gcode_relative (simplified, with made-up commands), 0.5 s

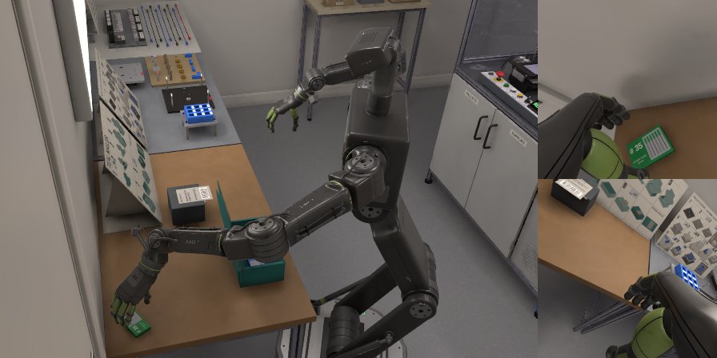R 326 -386 154, 0 0 -100, 96 26 0, 68, tips 15 6 125, 21 88 125, 4 88 125, -12 89 121, -27 90 109. L 607 480 70, 0 0 -100, -60 -80 0, 72, tips 15 -3 125, 21 -90 125, 4 -90 125, -12 -91 122, -27 -93 108. Base. Camera 129 1433 1278, 11 -79 -60, -99 -16 4

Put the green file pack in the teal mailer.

T1 G91 G1 X0.3 Y-0.1 Z-0.1 A0.0 B0.0 C0.0 S67.9
T2 G91 G1 X-0.3 Y0.2 Z-49.1 A0.2 B-0.1 C0.9 S59.8
T2 M100 (thumb) 0.6 -10.5 0.0
T2 M100 (index) 0.0 8.8 0.0
T2 M100 (middle) 0.0 4.1 0.0
T2 M100 (ring) 0.0 4.8 0.0
T2 M100 (little) 0.0 3.9 0.8
